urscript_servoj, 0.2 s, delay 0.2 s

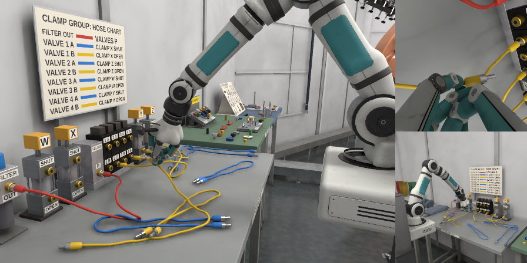R joints -5 24 111 -13 22 95, 655 29 95, 40 -5 -91, 17 -98 13, 15, tips 0 -8 146, -20 7 93, 17 23 148, -5 7 148, 12 4 124. Torso joints 670. Base. Camera 159 806 393, 40 -89 -22, -91 -41 1
servoj([-0.0840, 0.4205, 1.9358, -0.2338, 0.3812, 1.6505])
rq_move(231)
set_thumb([0.000, -0.008, 0.146])
set_index([-0.020, 0.007, 0.093])
set_middle([0.017, 0.023, 0.148])
set_ring([-0.005, 0.007, 0.148])
set_little([0.012, 0.004, 0.124])
set_torso([0.670])
set_base([0.000, 0.000, 0.0000])

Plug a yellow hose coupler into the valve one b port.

servoj([-0.0643, 0.5413, 1.8088, -0.0388, 0.3723, 1.3179])
rq_move(255)
set_thumb([0.000, -0.004, 0.144])
set_index([-0.020, 0.007, 0.094])
set_middle([0.016, 0.022, 0.147])
set_ring([-0.003, 0.003, 0.146])
set_little([0.013, 0.004, 0.124])
set_base([0.000, 0.000, -0.0002])
